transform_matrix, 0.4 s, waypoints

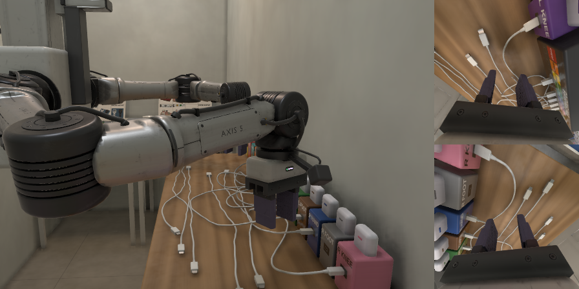R 536 -399 96, 2 -3 -100, -84 -54 0, 40. L 531 98 98, 3 4 -100, 78 -62 0, 40. Base. Camera 392 -934 333, 8 98 -21, 100 -8 1
right matrix: 0.542 -0.840 0.018 0.536 -0.839 -0.543 -0.032 -0.399 0.037 0.002 -0.999 0.096; gripper: 0.040
left matrix: 0.621 0.783 0.028 0.531 0.782 -0.622 0.036 0.098 0.046 0.000 -0.999 0.098; gripper: 0.040
base: 0.000 0.000 0.000

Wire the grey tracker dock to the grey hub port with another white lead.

right matrix: 0.080 -0.997 0.003 0.508 -0.996 -0.080 -0.050 -0.425 0.050 0.001 -0.999 0.077
left matrix: 0.245 0.970 0.008 0.508 0.968 -0.245 0.048 0.151 0.049 -0.004 -0.999 0.073
